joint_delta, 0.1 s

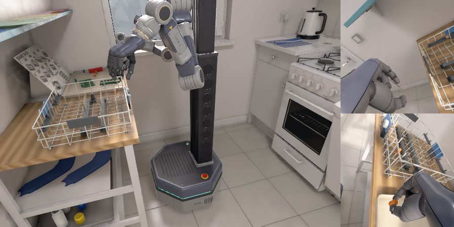R joints 9 -5 5 111 36 -94 -69, 352 -160 889, 0 0 -100, 48 88 0, 1, tips 15 35 125, 16 58 126, 6 44 68, -9 41 60, -21 40 54. L joints 91 28 -36 128 45 -102 -7, 345 421 1097, 17 0 -98, -95 -26 -17, 17, tips 15 -24 124, 15 -69 125, 6 -43 75, -10 -41 66, -21 -40 59. Torso joints 673. Base. Camera 339 1112 1328, -19 -85 -50, -97 25 -6

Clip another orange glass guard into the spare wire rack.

R501502501499501496501499t501507498i501494498m500500499r500500500l500500500 L500500500500500500500499t500500500m500499501r500500500l500500500 B500500500
